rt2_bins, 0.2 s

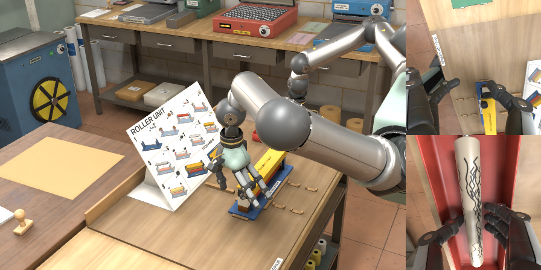R 502 -334 890, 0 0 -100, 0 100 0, 36, tips 0 -26 143, 23 28 146, 0 28 146, -23 28 146. L 448 281 1064, 0 0 -100, 98 -22 0, 50, tips 0 34 144, 23 -100 132, 0 -33 146, -23 -102 129. Base. Camera -53 1201 1825, 47 -73 -49, -86 -51 -5

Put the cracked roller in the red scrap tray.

0 128 128 131 128 128 128 177 128 128 128 128 128 128 128 128 128 128 128 128 128 128 128 128 128 128 154 128 128 128 128 128 128 128 128 128 128 128 128 128 128 128
